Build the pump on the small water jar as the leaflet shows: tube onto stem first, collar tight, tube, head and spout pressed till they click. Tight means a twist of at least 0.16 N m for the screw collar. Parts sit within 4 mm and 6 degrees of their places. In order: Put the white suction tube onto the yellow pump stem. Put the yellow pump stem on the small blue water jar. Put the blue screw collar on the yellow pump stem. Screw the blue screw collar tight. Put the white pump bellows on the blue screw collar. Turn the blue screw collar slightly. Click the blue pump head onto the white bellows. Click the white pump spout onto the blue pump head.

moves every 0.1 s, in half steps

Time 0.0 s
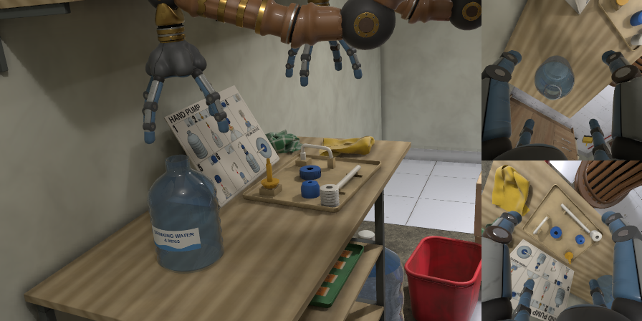C519 R553576636500600500443500418195t500390679i609500679m500609679r391500679e649539613 L461577538500600500556500583195t500610679i610500679m500390679r390500679e561530516

R504498501 L504498501t500499500i499500500m500501500r501500500
Rt500506500i494500500m500494500r506500500 Lt500494500i494500500m500506500r506500500
R504498501500502500500t500512500i489500500m500489500r511500500 L506496501t500488500i488500500m500512500r512500500
R504498499500504500500t500511500i489500500m500489500r511500500 L507496504500502500500t500489500i488500500m500512500r512500500
R504500499500506500500t500509500i489500500m500489500r511500500 L511498507500504500500t500491500i489500500m500511500r511500500
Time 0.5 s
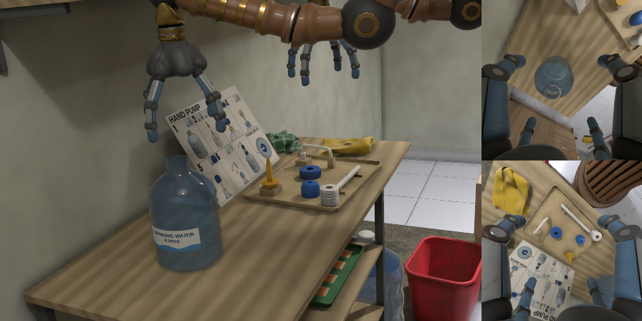C519 R553575636500600500442500418182t500399679i601500679m500601679r399500679e649539613 L462577539500600500557500582182t500601679i601500679m500399679r399500679e561530516

R504500499500508500500t500506500i489500500m500489500r511500500 L514498512500504500500t500494500i489500500m500511500r511500500
R505500497500512502500t500505500i489500500m500489500r511500500 L515498514500504500500t500495500i489500500m500511500r511500500
R503500497500514502500t500505500i489500500m500489500r511500500 L517498516500506502500t500495500i489500500m500511500r511500500
R503500497500516500500t500507500i489500500m500489500r511500500 L518498519500508502500t500493500i489500500m500511500r511500500
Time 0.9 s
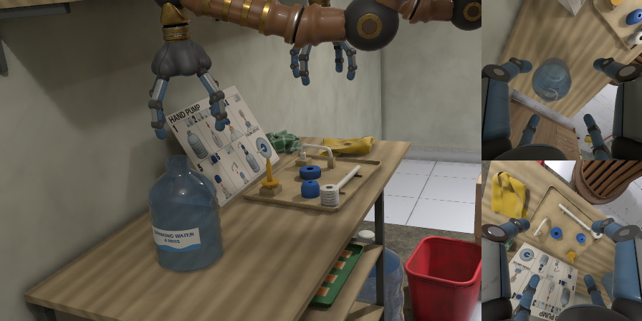C519 R553576635500600500435500424159t500408679i587500679m500587679r413500679e650539612 L464577542500600500560500580158t500592679i586500679m500414679r414500679e563531517

R505500497500518500500t500508500i489500500m500489500r511500500 L521498522500510500500t500492500i489500500m500511500r511500500
R505500495500520500500t500508500i489500500m500489500r511500500 L525500525500510500500t500491500i488500500m500512500r512500500
R506502493500524500500t500508500i489500500m500489500r511500500 L526502527500510500500t500491500i488500500m500512500r512500500
R506504493500526500500t500509500i489500500m500489500r511500500 L529502532500512500500t500491500i488500500m500512500r512500500
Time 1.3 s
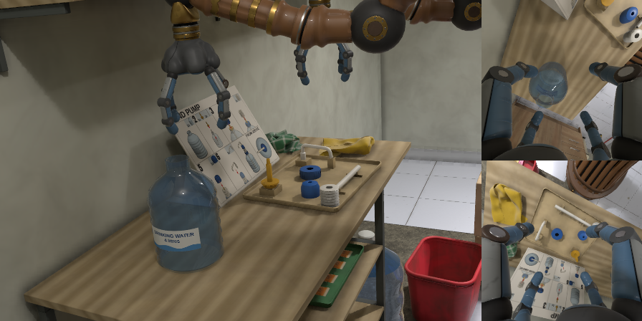C519 R553576634500600500423500436136t500418679i574500679m500574679r426500679e650539611 L469578547500600500566500575134t500581679i572500679m500428679r428500679e567533518

R504506493500528500500t500509500i488500500m500488500r512500500 L531500534500514500500t500491500i488500500m500512500r512500500
R504506493500530500500t500509500i488500500m500488500r512500500 L532502537500514500500t500491500i488500500m500512500r512500500
R506508491500532500500t500509500i488500500m500488500r512500500 L534502539500514500500t500491500i488500500m500512500r512500500
R506510491500532500500t500511500i487500500m500487500r513500500 L532502539500514500500t500488500i488500500m500512500r512500500
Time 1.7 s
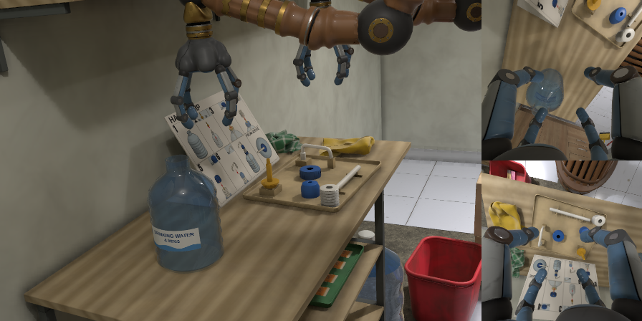C519 R554578632500600500412500453114t500428679i562500679m500562679r438500679e651540610 L475579554500600500573500568112t500571679i560500679m500440679r440500679e570534519

R506510491500532502500t500512500i487500500m500487500r513500500 L532502539500514500500t500488500i488500500m500512500r513500500
R506512491500532502500t500512500i487500500m500487500r513500500 L532502537500516500500t500488500i487500500m500513500r513500500
R508514492500532500500t500513500i487500500m500487500r513500500 L532504537500516500500t500487500i487500500m500513500r513500500
R509514490500532500500t500513500i487500500m500487500r513500500 L532506539500514498500t500487500i487500500m500513500r513500500
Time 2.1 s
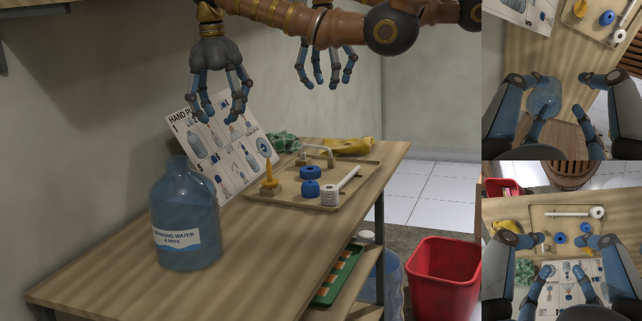C519 R555581630500600500402500480081t500444679i545500679m500545679r455500679e653540609 L482580564499600499582501558079t500555679i544500679m500456679r456500679e574535520

R507516489500532500500t500513499i494500499m500494499r506500499 L528506538502514499500t500487500i487500500m500513500r513500500
R507516489500532500500t500513499i495500499m500495499r505500499 L526504537502516500500t500487500i494500500m500506500r506500500
R507518489500532500500t500503499i497500499m500497499r503500499 L527506540500516500500t500487499i494500499m500506499r506500499
R506520491500532500500t500505498i487500496m500487496r513500496 L529508542500516500500t500487499i496500499m500504499
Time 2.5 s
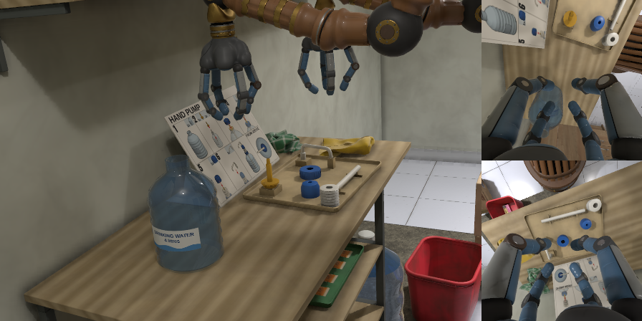C519 R555584628500600500400500502059t500458679i537500679m500537679r463500679e655541607 L487581571500600500587500549054t500540679i534500679m500466679r467500679e576536521

R506520491500532500500t500502500i499500500m500499500r501500500 L529508542500518500500t500494497i487500495m500513495r513500495
R507520489500532502500t500503501 L528510544500518500500t500499500i498500500m500502500r502500500
R507522489500532502500t500502501 L528514546500516500500t500499500i498500499m500502499r502500499
R507522489500532500500t500504501 L528514546502516500500t500490497i489500495m500511495r511500495
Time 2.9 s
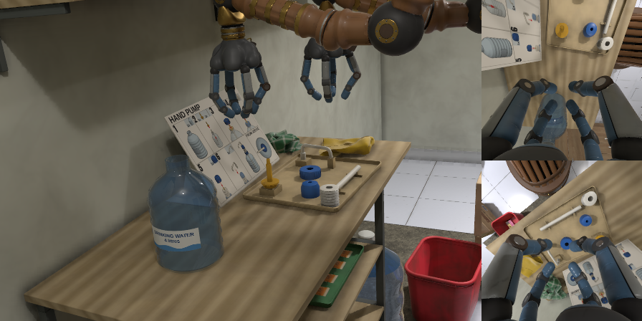C519 R556590626500600500404500527054t500461679i534500678m500534678r466500678e657541606 L493584581500600499593500537039t500532678i526500677m500474677r474500677e577536523

R507524489500532500500t500507497i489500496m500489496r511500496 L526514545502518500500t500500501i503500501m500497501r497500501
R507526489500532500500t500515493i477500489m500477489r523500489 L525514543500518500500t500499500i498500500m500502500r502500500
R507528489500534500500t500500501i502500501m500502501r498500501 L524516545500518500500t500504503i509500504m500492504r491500504
R509528490501534502500t500496503 L524520545502518500500i505500502m500495502r495500502
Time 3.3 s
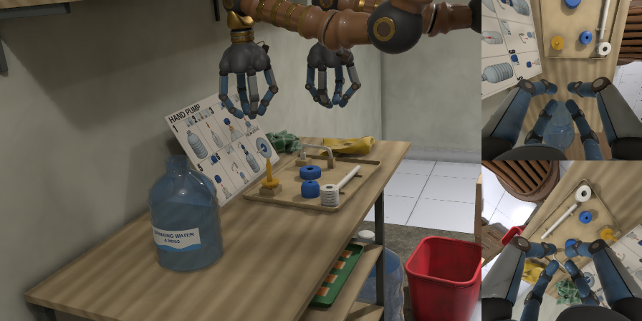C519 R557596623501600500416501554029t500472675i521500672m500521672r479500672e659542605 L498588593500600499598500522035t500529678i525500677m500475677r475500677e577535526

R509528490501532502500t500492504 L523522543502516500500
R507530489500532502500 L521522540502516500500
R507532489500532500500 L520522538500518500500
R505532487500532500500 L518524537500518500500
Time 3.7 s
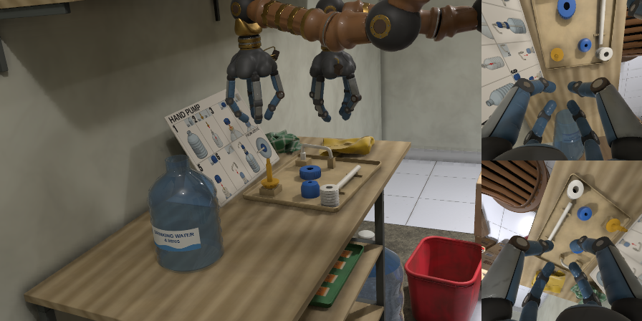C519 R558603621500600500430500572051t500464679i535500679m500535679r465500679e661542604 L502593601500600500599500511040t500530679i529500678m500470679r471500679e577534529

R505532487500532502500 L518524535502518500500
R507534487500532502500 L517524533502516500500
R507536489500532500500 L516524529502516500500
R505534489500532500500 L515526524502518500500
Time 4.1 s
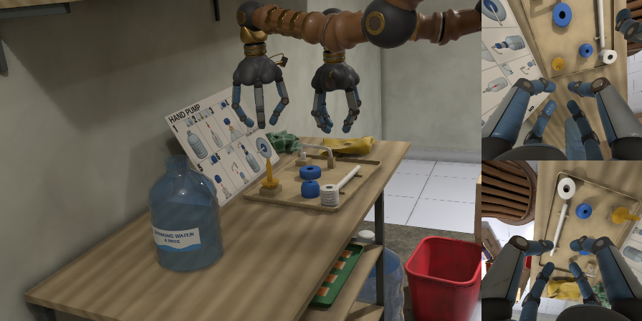C519 R559612618501600500454500589052t500464679i536500679m500536679r464500679e662543603 L506600610500600500600500496040t500530679i530500679m500470679r471500679e576533532

R505534489500530502500 L512528519500514500500
R507536489500528502500 L506528516
R507536489500522500500 L503528511502502500500
R505534489500514500500 L504528507
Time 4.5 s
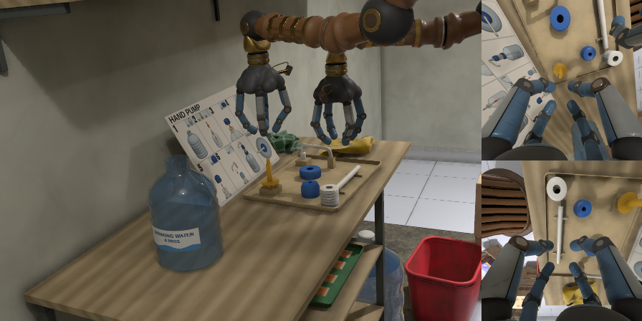C519 R560620616501600500474500596052t500464679i536500679m500536679r464500679e663543603 L507607614500600500599500489040t500530679i530500679m500470679r471500679e575532534

R504536491500508502500 L505528505
R506544493 L507528506
R506546493 L505524505
R505542495 L503520503
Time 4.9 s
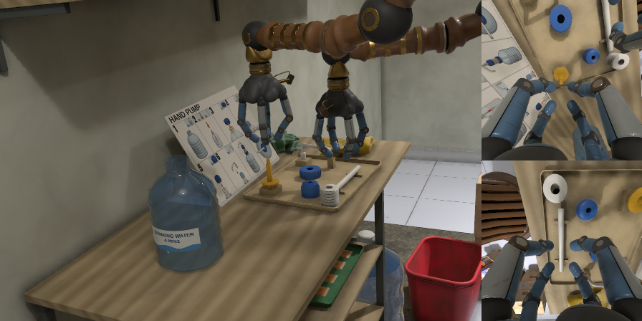C519 R561629615501600500477500597052t500464679i536500679m500536679r464500679e663543603 L508613615500600500599500489040t500530679i530500679m500470679r471500679e575532535

R503534497 L504514501
R503526497 L504510501
R502518499 L502508500
R502510499
